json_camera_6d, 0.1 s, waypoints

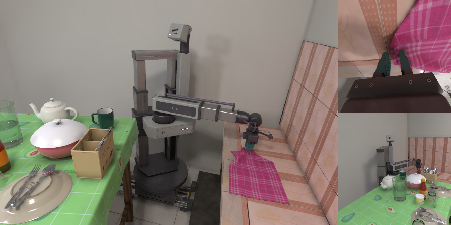R 488 208 1232, -3 91 42, -15 41 -90, 25. Base. Camera 729, 3 -91 -41
{"arm": {"position": [0.488, 0.208, 1.232], "rotation": [0.989, 0.089, -0.122, -0.148, 0.410, -0.900], "gripper": 0.025}, "base": [0.000, 0.000, 0.000]}

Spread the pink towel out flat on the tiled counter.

{"arm": {"position": [0.489, 0.197, 1.227], "rotation": [0.989, 0.088, -0.120, -0.146, 0.398, -0.906], "gripper": 0.025}, "base": [0.000, 0.000, -0.001]}
